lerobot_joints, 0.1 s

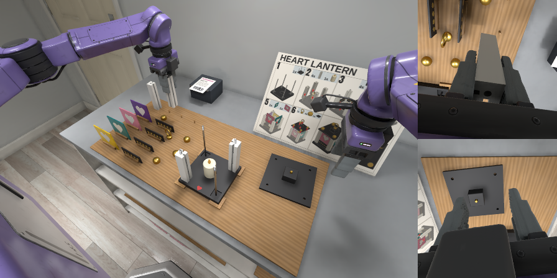R joints 113 53 62 83 74 99 -106, 567 -346 191, 0 0 -100, -98 -19 0, 55. L joints 89 34 95 67 49 114 86, 626 230 181, 1 0 -100, 100 2 1, 30. Torso joints 779. Base. Camera 173 -265 580, 55 41 -73, 55 -83 -5
{"right_j1.pos": 112.7, "right_j2.pos": 53.4, "right_j3.pos": 62.0, "right_j4.pos": 83.0, "right_j5.pos": 74.1, "right_j6.pos": 99.3, "right_j7.pos": -106.1, "right_grip.pos": 59, "left_j1.pos": 88.7, "left_j2.pos": 33.9, "left_j3.pos": 94.8, "left_j4.pos": 66.5, "left_j5.pos": 49.4, "left_j6.pos": 114.0, "left_j7.pos": 85.8, "left_grip.pos": 32, "t1.pos": 779.4, "forward.pos": 0.0, "left.pos": 0.0, "turn_left.pos": 0.0}

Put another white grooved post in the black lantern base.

{"right_j1.pos": 112.7, "right_j2.pos": 53.4, "right_j3.pos": 62.0, "right_j4.pos": 83.1, "right_j5.pos": 74.1, "right_j6.pos": 99.3, "right_j7.pos": -106.0, "right_grip.pos": 59, "left_j1.pos": 91.3, "left_j2.pos": 31.8, "left_j3.pos": 95.3, "left_j4.pos": 73.1, "left_j5.pos": 49.4, "left_j6.pos": 118.3, "left_j7.pos": 92.3, "left_grip.pos": 21, "t1.pos": 779.4, "forward.pos": 0.1, "left.pos": 0.0, "turn_left.pos": 0.0}
